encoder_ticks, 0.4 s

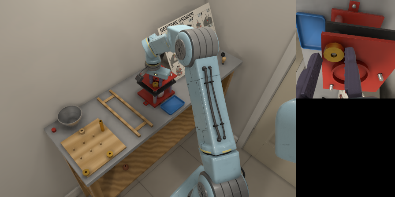R joints 28 40 7 90 -22 59 35, 576 -225 954, 0 0 -100, 94 35 0, 35. Torso joints 523. Base. Camera 19 331 1705, 49 -46 -74, -69 -73 0
2370,2500,2130,3073,1801,2718,2445,35,523,0,0,2048

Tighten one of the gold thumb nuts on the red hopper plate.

2420,2500,2211,3093,1736,2711,2211,1,523,0,0,2048
